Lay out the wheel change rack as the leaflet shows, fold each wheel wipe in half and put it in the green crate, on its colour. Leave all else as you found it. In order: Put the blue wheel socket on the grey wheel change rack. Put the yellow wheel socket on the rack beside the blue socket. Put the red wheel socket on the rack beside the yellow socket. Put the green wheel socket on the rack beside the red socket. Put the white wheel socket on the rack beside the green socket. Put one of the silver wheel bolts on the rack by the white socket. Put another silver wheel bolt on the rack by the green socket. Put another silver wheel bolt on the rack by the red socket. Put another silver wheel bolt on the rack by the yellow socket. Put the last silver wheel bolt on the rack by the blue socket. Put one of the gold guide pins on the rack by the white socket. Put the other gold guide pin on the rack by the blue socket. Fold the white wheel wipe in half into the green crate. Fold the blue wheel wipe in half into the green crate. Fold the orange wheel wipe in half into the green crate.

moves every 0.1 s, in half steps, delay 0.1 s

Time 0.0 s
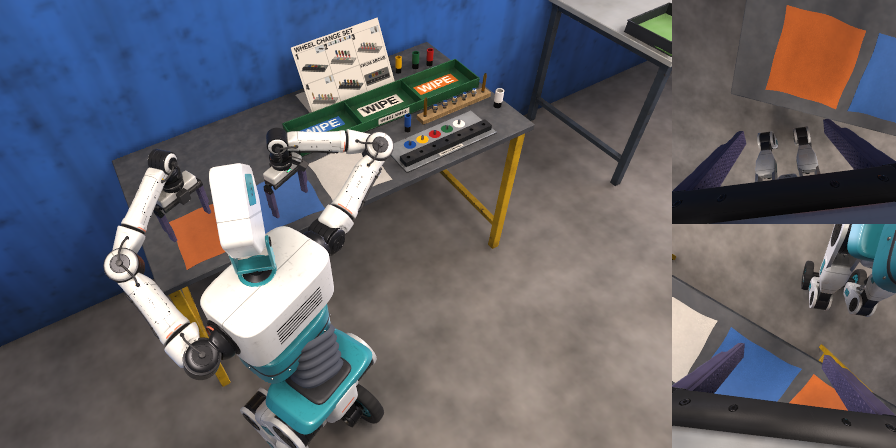C549 R435816552500600500437500422128e508765556 L361801520500600500563500578128e342761453

hold
L494502492
L485502479501500502500e482488473
L475504463e473476451
L466504450501500502500e467470434
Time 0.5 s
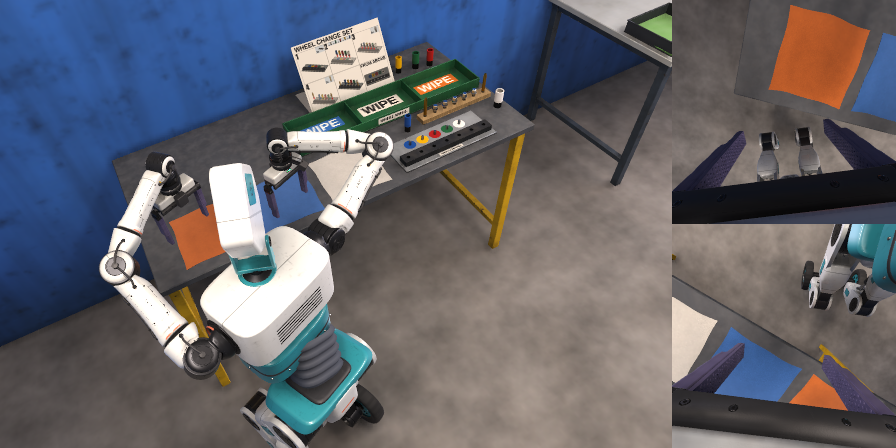C549 R435816552500600500437500422128e508765556 L359801516499600500563500578128e340760450

L457504441504500503500e466472423
L451506435e463486422
L450508433501500502500
L450510436502500504500
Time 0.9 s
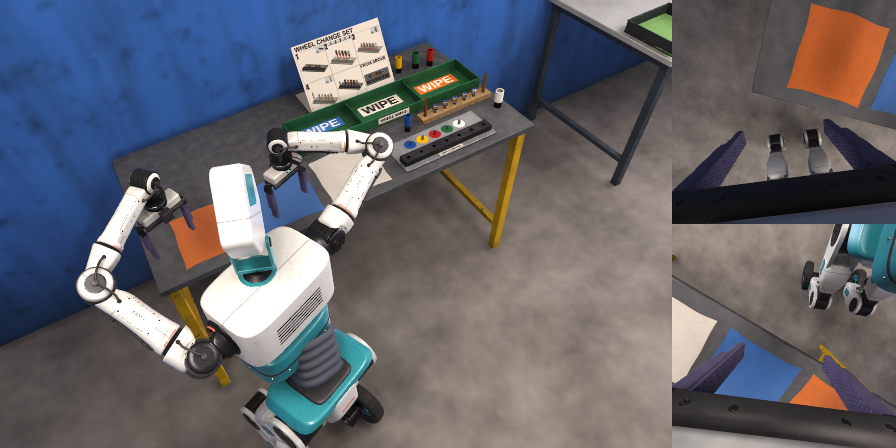C549 R435816552500600500437500422128e508765556 L349803503497600503563500578128e332755434

L449510434502500504500
L450510433502500504500
L452510432
L454510436500500504500e483514430
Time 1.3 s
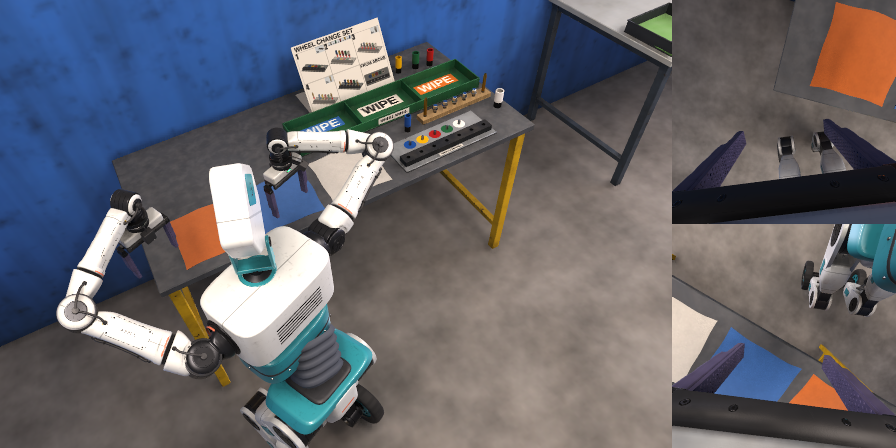C549 R435816552500600500437500422128e508765556 L338805488494600505563499578128e324759417

L454508436502500504500e489512429
L453504434502500504500
L452504432502500504500
L451506435502500504500
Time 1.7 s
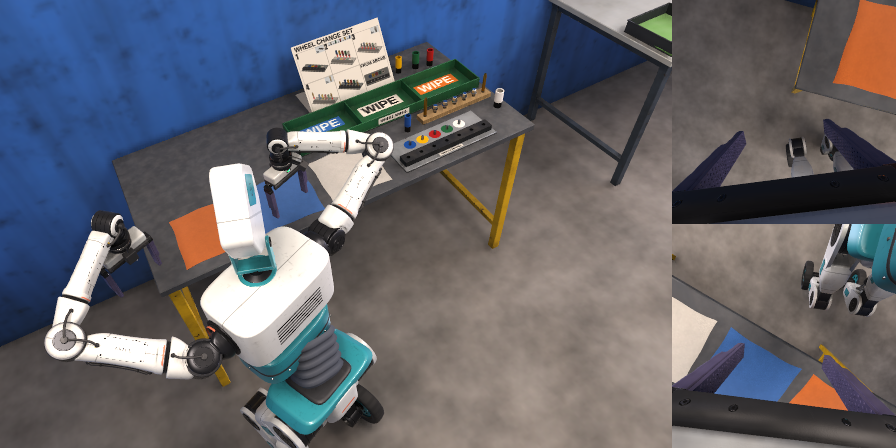C549 R435816552500600500437500422128e508765556 L328807474492599507563500578128e321763401

L451508435
L451510435502500504500
L451510435502500504500e509524433
L451508435502498504500e512522436
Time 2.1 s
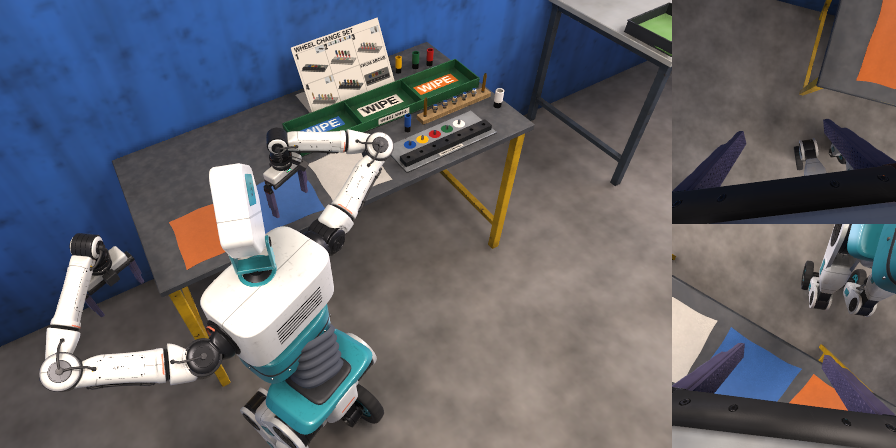C549 R435816552500600500437500422128e508765556 L317809459490599509563499578128e321769385

L451506435502500504500e513524442
L451506435500500504500
L451508435502500504500
L451510435502500504500
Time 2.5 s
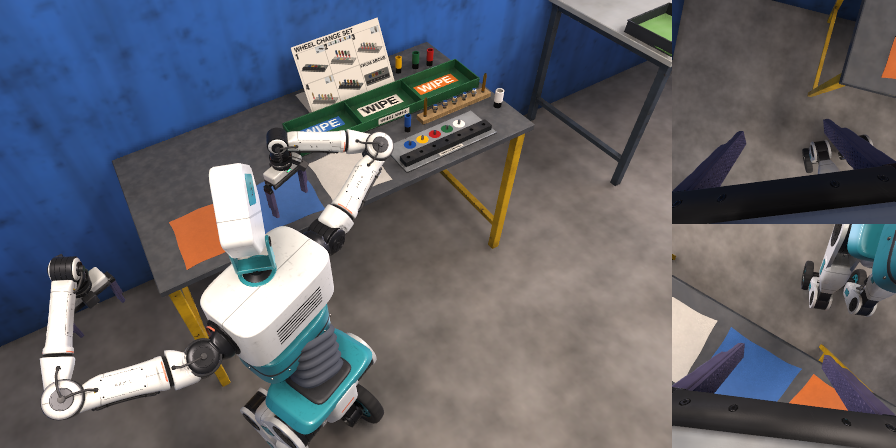C549 R435816552500600500437500422128e508765556 L306810444487599511563500578128e324775371

L455510438502498504500
L459506445502498504500
L467504456
L477502467499500503500
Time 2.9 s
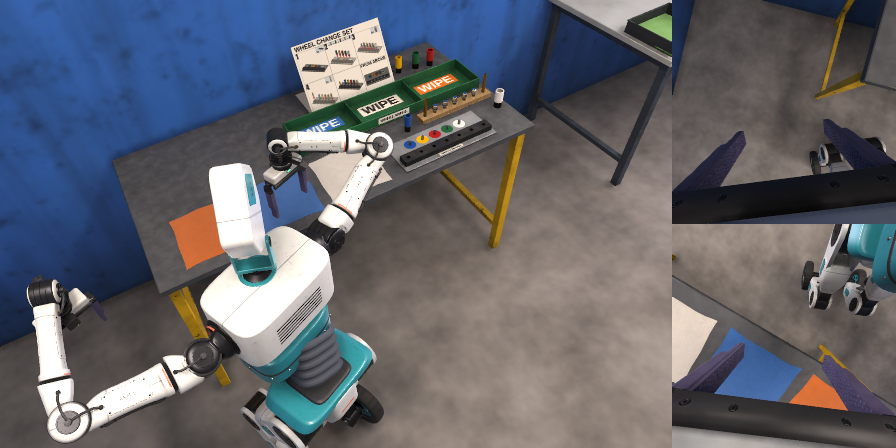C549 R435816552500600500437500422128e508765556 L296812431485598513563499578128e328781361

L486502482
L495500494
hold
hold
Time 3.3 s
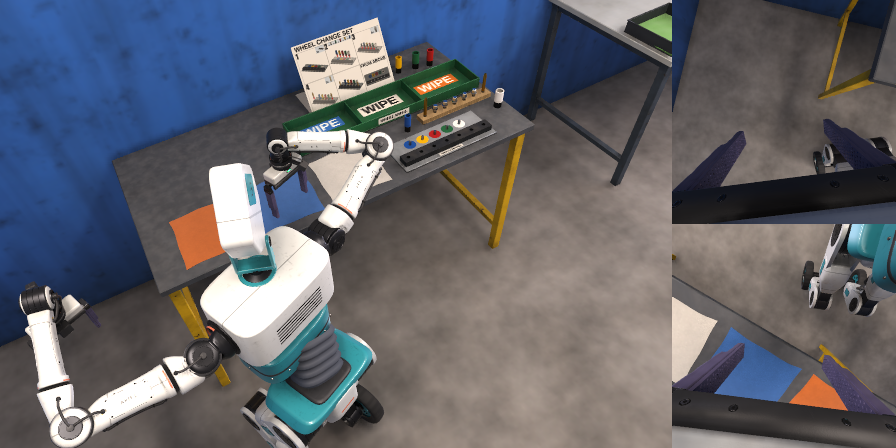C549 R435816552500600500437500422128e508765556 L294812428484598513563500578128e329783358

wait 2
R501500502500502500500
R501500502498506501500
R502500504497512504500
R503502505496516504500e512514496
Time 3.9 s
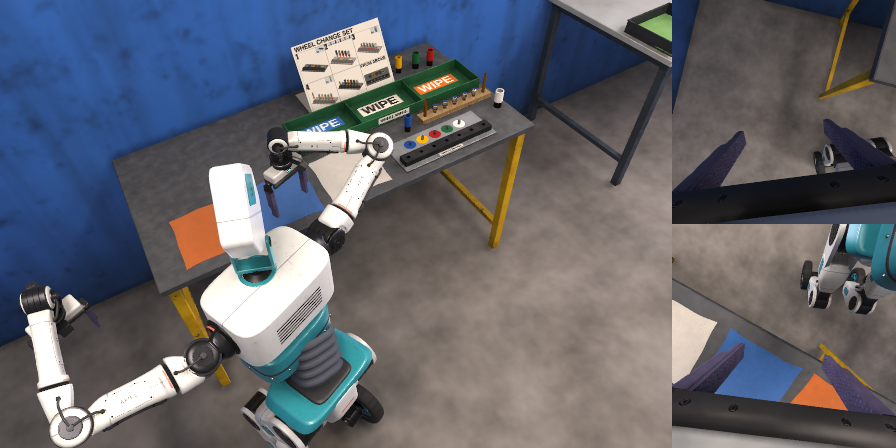C549 R435816552499600499434499425128e509766556 L294812428484598513563500578128e329783359

R503502505496518504500e515512495
R503502505494520505500e514516497
R503504505493524508500e517522498
R503506505492528506500e517526498
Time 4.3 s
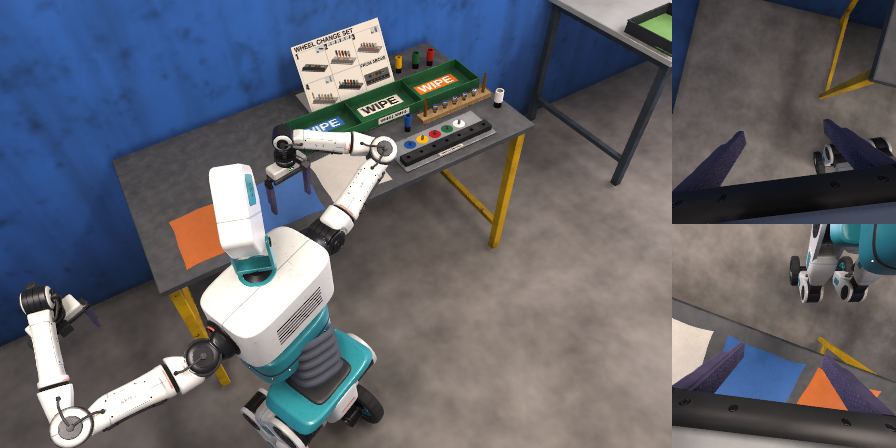C549 R436817554494600495424493436128e511769556 L294812428484598513563500578128e329783359

R500506504490530507500e513530500
R497506504488532508500e513534500
R495508503486534507500e511536504
R491510500483534506500e507538505
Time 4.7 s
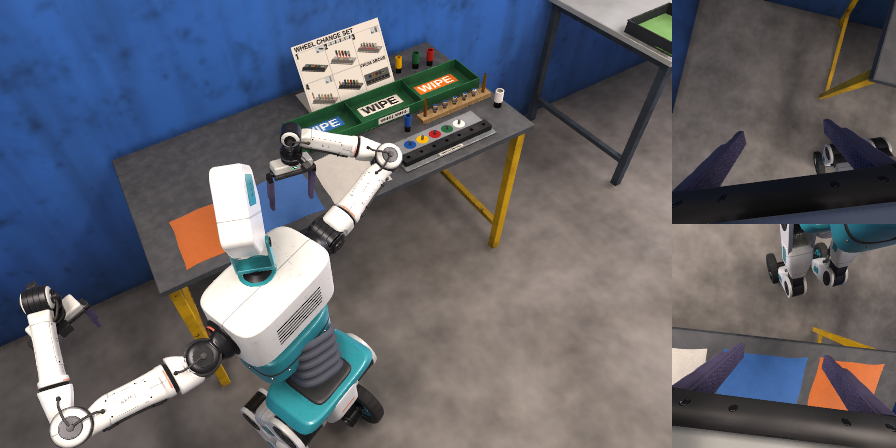C549 R436818555486598489412483457128e515776555 L294812428484598513563500578128e329783359

R486510498483532506500e504540507
R482510496481532507500e498544510
R479510495479532504500e493542513
R473510491479532502500e485540514
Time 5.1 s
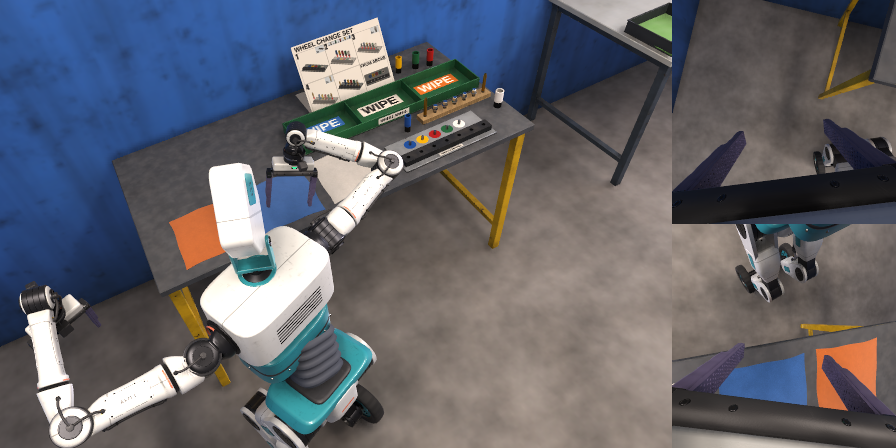C549 R432820554477595480405474484128e516786557 L294812428484598513563500578128e329783359

R470510489478530500500e480542517
R465506484479528499500e472538521 Le501498502
R460504482480526497500e466532522 Le501500502
R457502481480524497500e461526524
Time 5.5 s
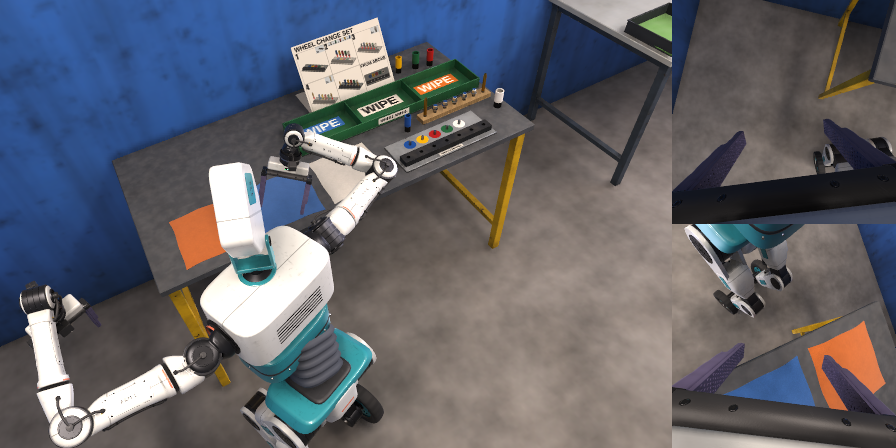C549 R425822551472591470404474510128e511794561 L294812428484598513563500578128e329782359

R458500479483522493500e456518524
R456498475484520490500e450508525
R456496475487520488500e447498524
R459496476490520485500e451492523
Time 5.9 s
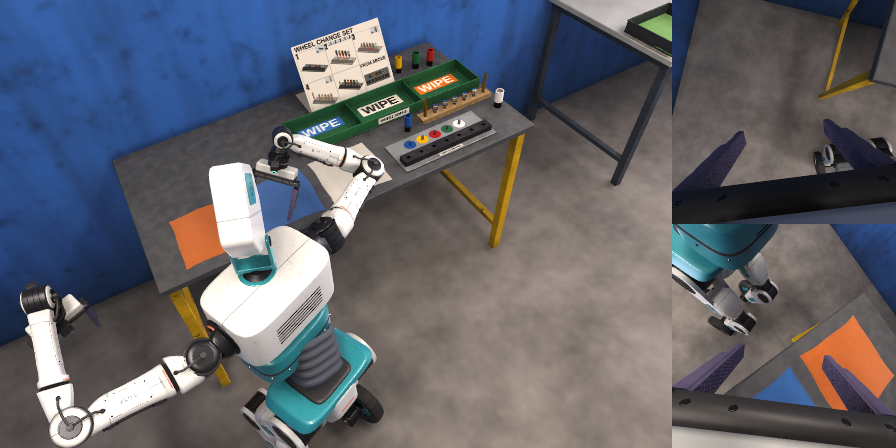C549 R415822546473589463406483529128e501799567 L294812428484598513563500578128e329782358

R463494476494520483500e450482521
R464494478496520484500e451476518
R467494479500520482500e451472514 Le500500500
R470494481504520482500e452466511
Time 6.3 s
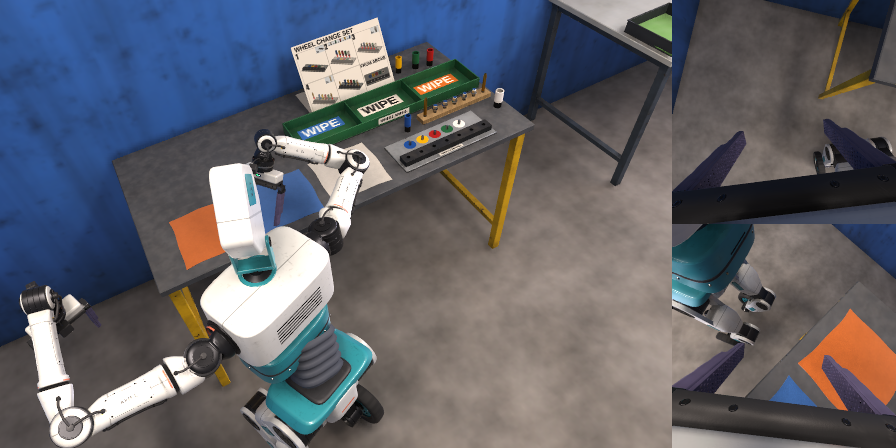C549 R407821541479591463410497544128e489795571 L294812428484598513563500578128e329783359

R475494486507520483500e456458507
R479494490509520482500e462454504
R481492494512522483500e462454501
R486492498512524485500e469452496
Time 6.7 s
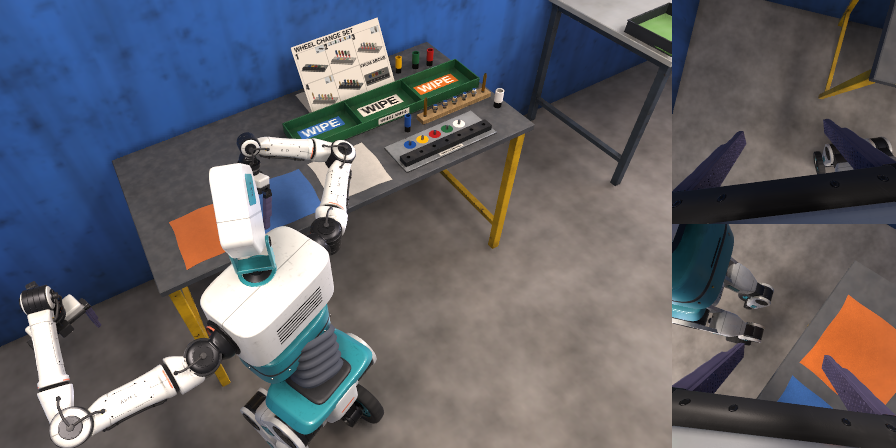C549 R402820538488595471419507558128e479787573 L294812428484598513563500578128e329783359

R487492502513524487500e474452493 Le503500496
R489492505514522488500e476452492
R493492508515522490500e481454489
R496492509515522490500e485458488
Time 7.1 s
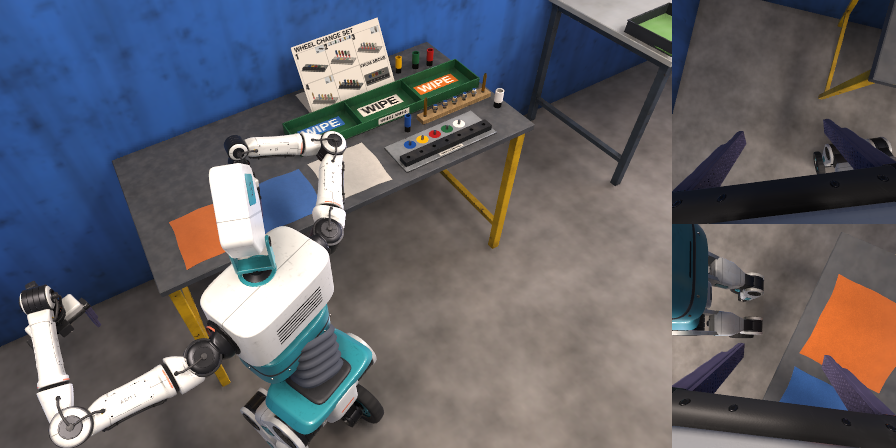C549 R399818539494598483432508572128e472776572 L294812428484598513563500578128e329782358

R498492510513520491500e487462488
R499492512512516494500e490466489
R499494512512514496500e493470490
R498494510510514497500e495476489
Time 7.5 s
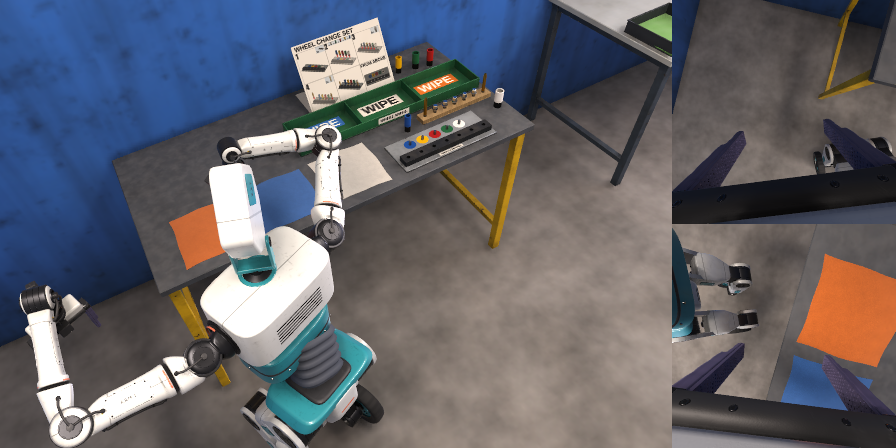C549 R399816541498600494443504582128e469767569 L294812428484598513563500578128e329782358

R499494507507510496500e495480491
R500496504505508497500e496486493
R502498504
R501500502
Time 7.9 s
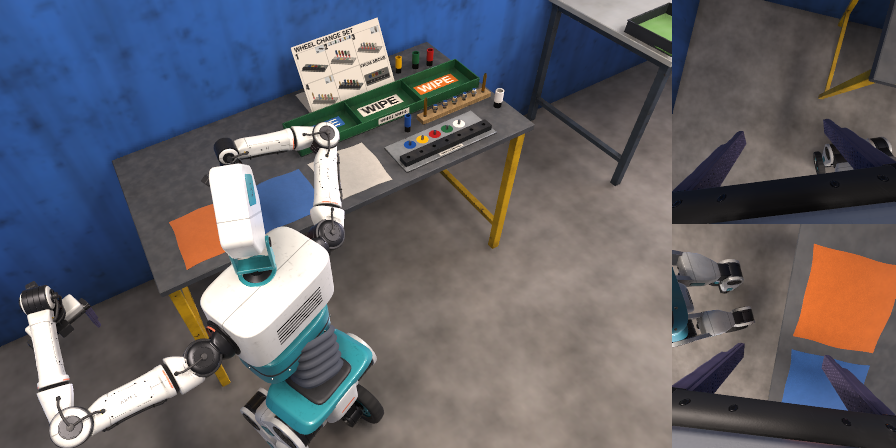C549 R399815542500600499450501587128e468763567 L294812428484598513563500578128e329782358

hold
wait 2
B500500498
B500500493
B500500488
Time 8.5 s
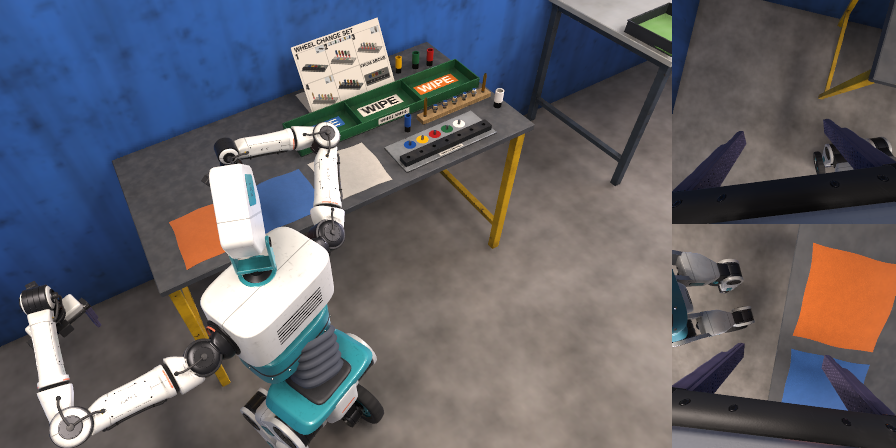C549 R399815543500600500450500587128e468763567 L294812428484598513563500578128e329782359

B500500482
B500500476
L501500502 B500500471
B500500466
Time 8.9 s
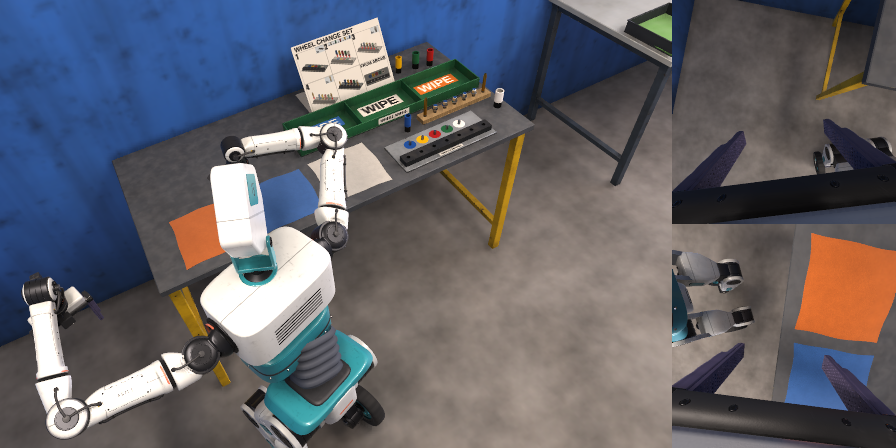C549 R404815545500600500455500589128e475763566 L293812436485598514567500574128e325782365

B500500461
R503500501 L498500501 B500500456
B500500451
R500498500502502499500 L501500502 B500500447
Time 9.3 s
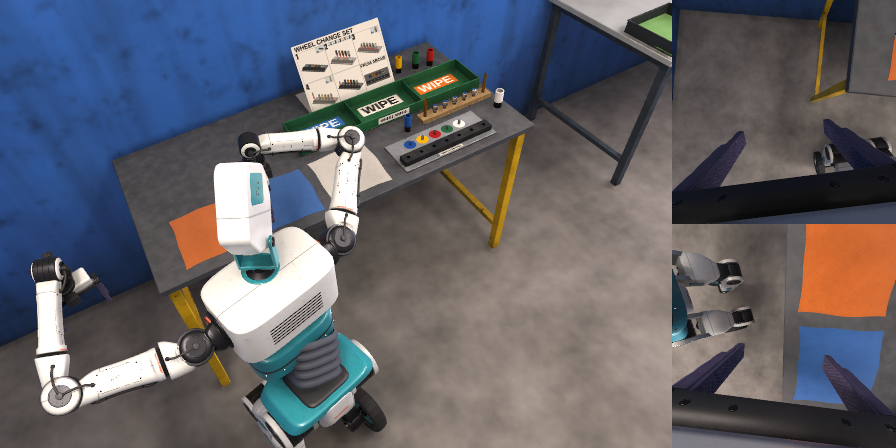C549 R417815548500600499466501594128e490763561 L294812454486598515575500566128e316782379

R500498500 B500500443
R500500500500500500500 B500500439
B500500435
B500500431
